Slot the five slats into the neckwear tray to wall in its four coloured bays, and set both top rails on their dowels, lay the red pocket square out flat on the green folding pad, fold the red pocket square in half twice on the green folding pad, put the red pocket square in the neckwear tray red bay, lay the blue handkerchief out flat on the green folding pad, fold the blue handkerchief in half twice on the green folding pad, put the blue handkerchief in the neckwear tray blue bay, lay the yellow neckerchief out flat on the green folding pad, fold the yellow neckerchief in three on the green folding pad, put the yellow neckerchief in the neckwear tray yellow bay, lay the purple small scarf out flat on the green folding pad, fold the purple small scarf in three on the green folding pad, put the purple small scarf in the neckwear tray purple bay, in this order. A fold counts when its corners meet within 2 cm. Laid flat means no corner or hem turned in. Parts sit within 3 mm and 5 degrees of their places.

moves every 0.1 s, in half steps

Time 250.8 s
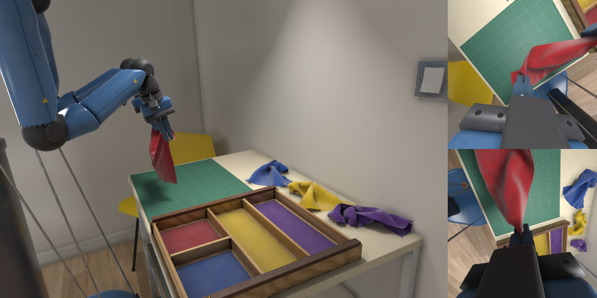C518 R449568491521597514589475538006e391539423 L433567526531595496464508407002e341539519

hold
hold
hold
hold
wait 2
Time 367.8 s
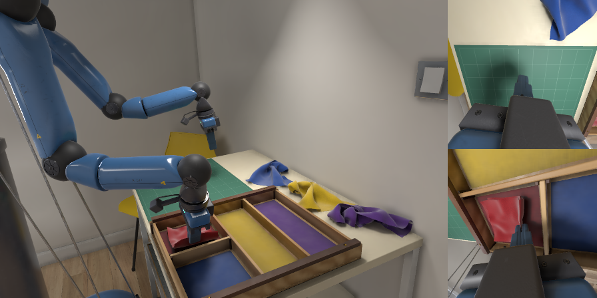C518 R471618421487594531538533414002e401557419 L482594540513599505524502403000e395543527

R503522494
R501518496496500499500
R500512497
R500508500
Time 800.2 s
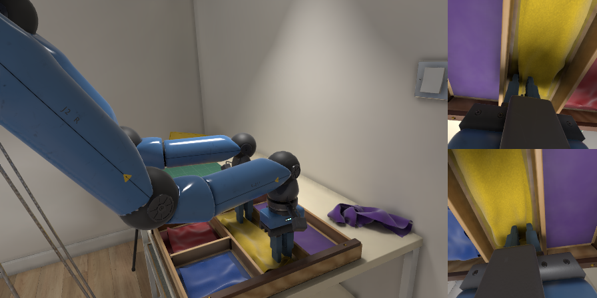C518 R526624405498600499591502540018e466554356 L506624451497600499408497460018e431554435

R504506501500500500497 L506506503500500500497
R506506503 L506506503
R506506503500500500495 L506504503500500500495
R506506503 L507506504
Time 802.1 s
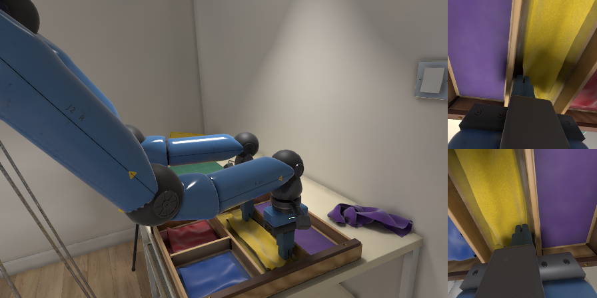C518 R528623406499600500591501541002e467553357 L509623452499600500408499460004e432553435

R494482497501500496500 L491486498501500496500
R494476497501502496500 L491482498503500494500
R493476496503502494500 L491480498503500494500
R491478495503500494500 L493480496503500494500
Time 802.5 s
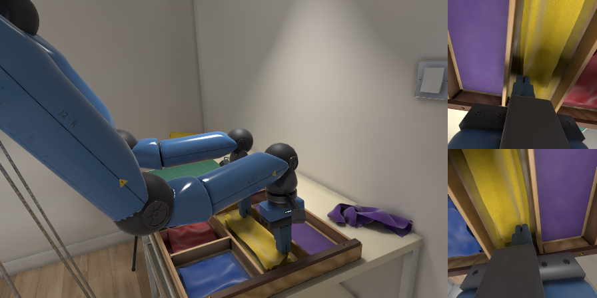C518 R527618405503600501592497540002e464556355 L507619451503600501408503460004e428556434

R491480495501500496500 L494482497
R491480495 L491482498503500497500
R491480495503500497500 L490482496503500497500
R491480495501500496500 L490482496501500496500
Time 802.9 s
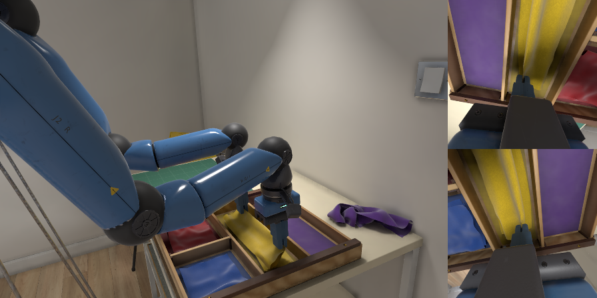C518 R525614404506600503592494540002e460558352 L505615450506600503409506460004e424558433

R490478496501500496500 L488482495501500496500
R490478496 L490482496
R491478495503500497500 L491480498503500497500
R494478497501500496500 L491480498501500496500
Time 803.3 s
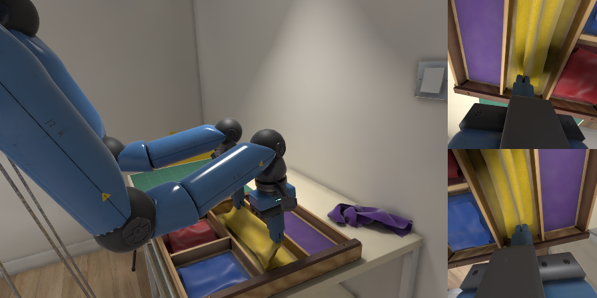C518 R523609403508600504591491540002e457559350 L503611450508600504409509460004e420560432

R494478497501500496500 L493482496501500496500
R494476497 L494480497
R494476497501500496500 L494480497503500497500
R496480499 L494482497
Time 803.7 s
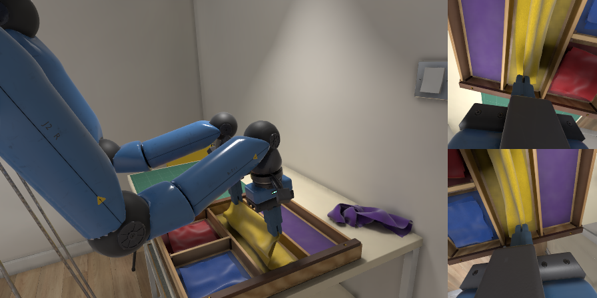C518 R522603403512599505591487540002e455560349 L501607449511599505409512460004e418561431

R496484499501500499500 L496486499501500496500
R499488499501500499500 L499488499
R499490499 L499492499
hold
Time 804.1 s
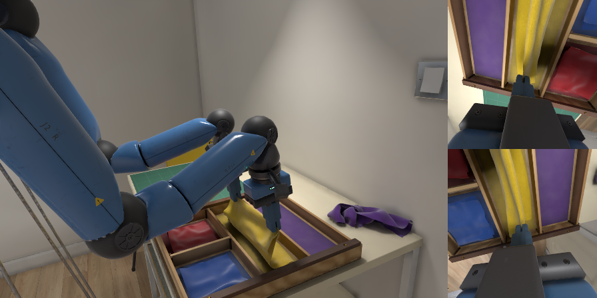C518 R521601403513599506591486539002e455561349 L501604449513599506409514460004e416561431

hold
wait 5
R496502499 L496500499
R491504495 L491502498
R487504494 L488504495
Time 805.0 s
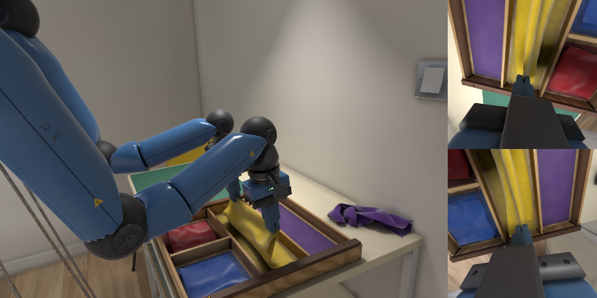C518 R521601402512599505591487540002e454561348 L501605448513599505409514460004e415562431

R484504494 L485504492
R483508492 L483504492
R483510492 L480506492
R483512492 L480508492500498503500
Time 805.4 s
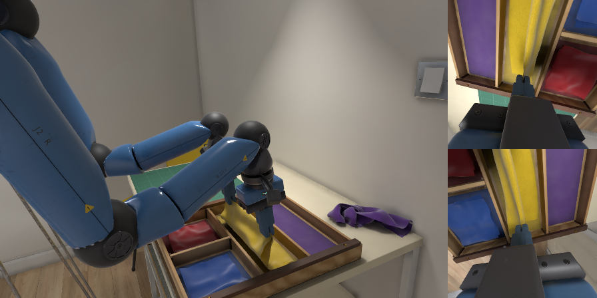C518 R517603401512599506591486540002e451562346 L496606447513599506409514460004e412563430

R484512494499500501500 L483510492
R487512494 L485510492499500504500
R490510496499500501500 L488510495
R491508498500500503500 L491506498499500501500
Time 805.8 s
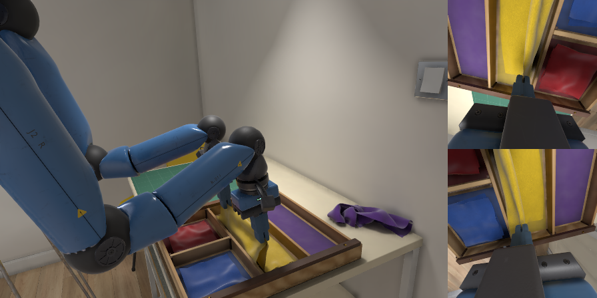C518 R514606399511599505591488540002e449563345 L493608445510599505409512460004e410564429

R494506497500500503500 L493504496499500501500
R496504499499500501500
hold
L499500501
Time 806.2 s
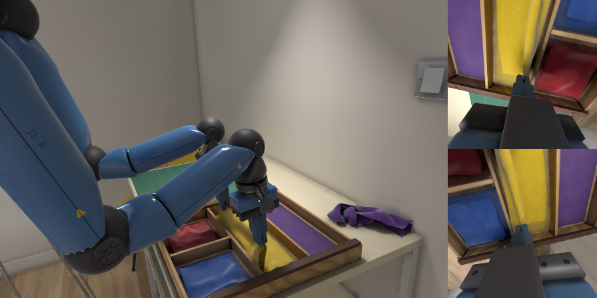C518 R513607399510599504591489540002e448563344 L492609445510599505409511460004e409564429

hold
hold
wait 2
R503500500 L503500500
R507502501499500501500 L506502503499500501500
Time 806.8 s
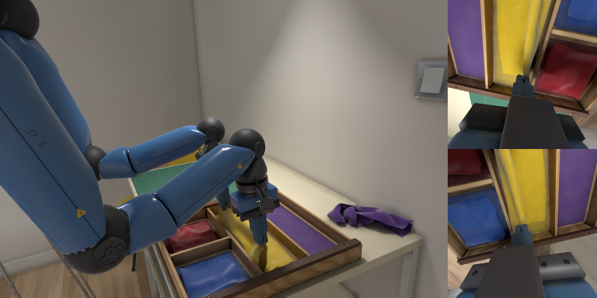C518 R513607399510599504591489540002e449563345 L493609445510599504409510460004e409564429

R510504504499500504500 L507502504499500504500
R513504506497500506500 L510504504497500506500
R515504508497500506500 L512506505497500506500
R515506508497500506500 L513504506496500504500
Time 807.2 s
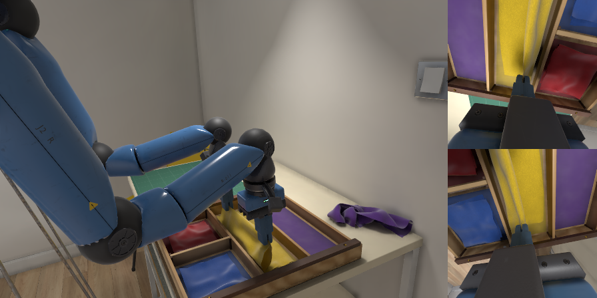C518 R516608401506600503591494540002e452562347 L495610446505600502409506460004e413562430

R516508506497500506500 L512506505496500504500
R516508506497500506500 L509508505497500506500
R514508505499500504500 L510508504499500504500
R513510506499500504500 L510508504499500504500
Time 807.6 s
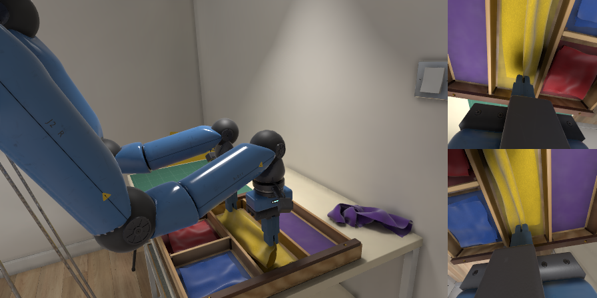C518 R519610402502600501592498540002e457559351 L497612447502600500409502460004e418561432

R513512506497500506500 L510508504497500506500
R513512506499500504500 L509510505497500506500
R513512506499500504500 L509510505499500504500
R513512506497500506500 L509510505499500504500
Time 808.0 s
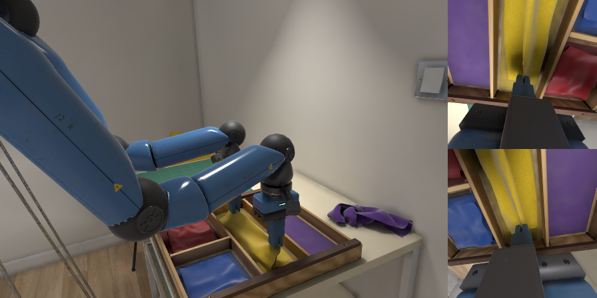C518 R522613404498600500592502540002e461557353 L499614448498600499409498460004e422559433

R512512505 L510510504497500503500
R512514505497500503500 L509510502497500503500
R510516504 L506512503499500504500
R510514504500500503500 L507512504499500504500
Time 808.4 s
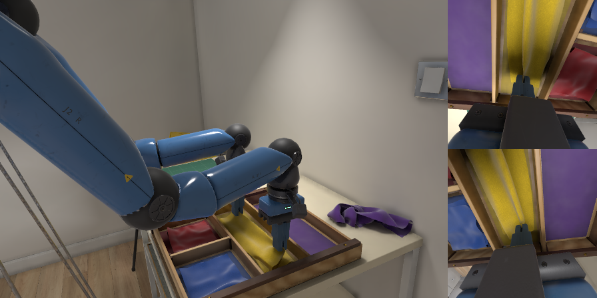C518 R525616405495600498591506540002e466554356 L501617449495600497409494460004e426557434

R509516502500500503500 L507512504499500504500
R510516504499500501500 L506512503
R507514504499500501500 L506512503499500501500
R506512503 L503510503497500503500
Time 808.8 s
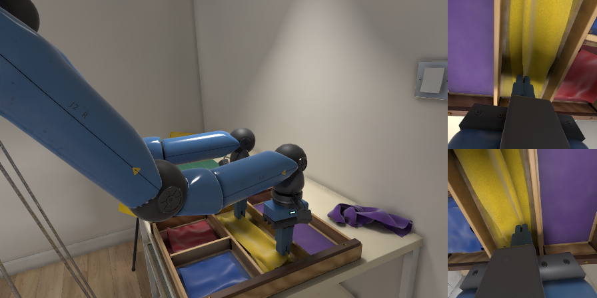C518 R527620406493600497591508540002e469552358 L503620449492600496409491460004e429555435

R506508503499500501500 L503506503
R503506503 L503504503
hold
L500500500501500501500
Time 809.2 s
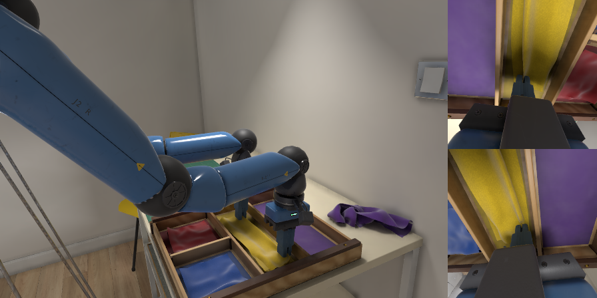C518 R528621406492600497591509540002e470550359 L503621450491600495409490460004e431554435

hold
hold
hold
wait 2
R500498497501500496510 L500498500500500497515
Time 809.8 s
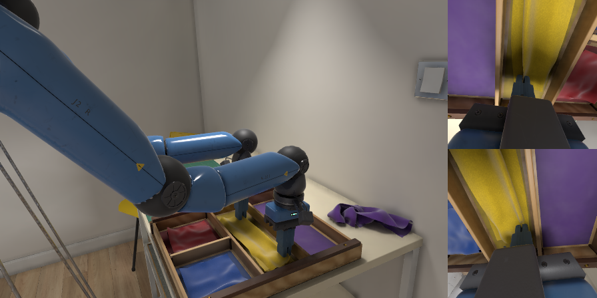C518 R528621406492600497591508540002e470550359 L503621450491600496409490460004e431554435

R500496497505500491500 L501498501501500496500
R497496497507500490500 L503498503503500494500
R499496499504500490500 L504498501503500494500
L504498501
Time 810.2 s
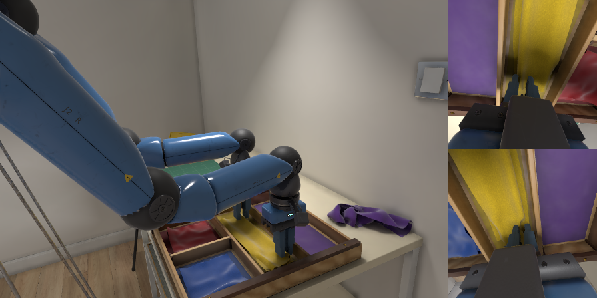C518 R527621406500600500592500540012e466554356 L504621450495600497409494460019e429555435

hold
hold
hold
hold
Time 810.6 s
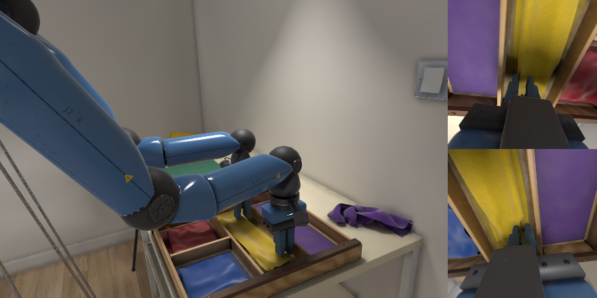C518 R528621406500600500592500540012e466554356 L504621450495600497409494460019e430555435

hold
hold
R500496500 L500496500501500499500
R500492500501500499500 L501492501
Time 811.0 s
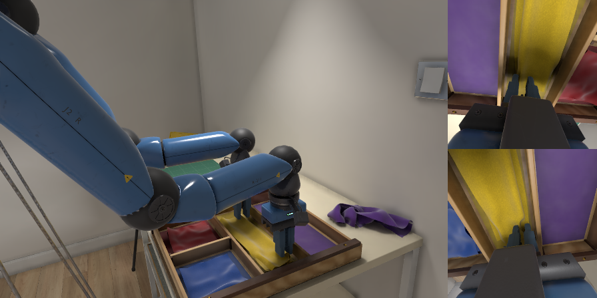C518 R528620406500600500592500540012e466554356 L504620450496600498409495460019e429555435

R499488501 L501488501500500497500
R499484501 L503484500501500496500
R500480503 L501484501503500497500
R501480501 L501482501503500497500
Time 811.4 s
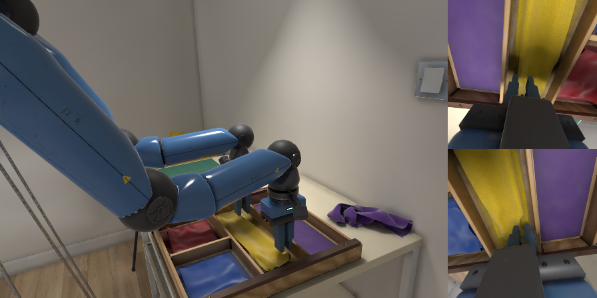C518 R527617406500600501592500540012e465555356 L505617451498600499409497460019e428556435

R499478499 L500478500501500496500
R494474497 L499476499501500496500
R490470496501500499500 L497470497501500496500
R487464494 L493466496503500497500
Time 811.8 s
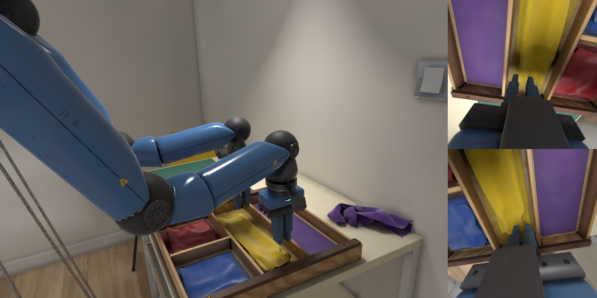C518 R526611405501600501592499540012e464555355 L505611450501600500408501460019e426557434

R483462490500500497500 L488462495503500497500
R483462490500500497500 L487460494
R484466491501500499500 L487464494501500499500
R485472492501500499500 L488470495
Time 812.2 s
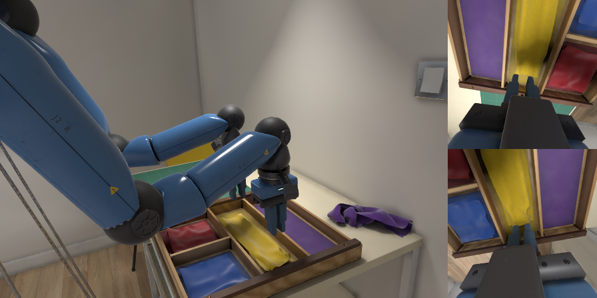C518 R522603403503600502592497540012e460558353 L502603449503600501408504460019e423558433

R490478496 L491478498
R494484497 L496484499500500500500
R496492499 L499492499
L500496500
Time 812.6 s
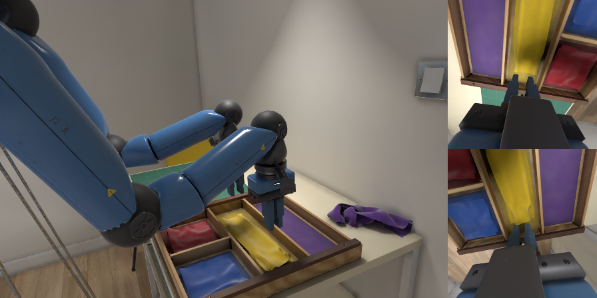C518 R521600403503600502592496540012e459558352 L501600449503600502408504460019e423559433

hold
hold
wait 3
R500510497501500499500
R501522496
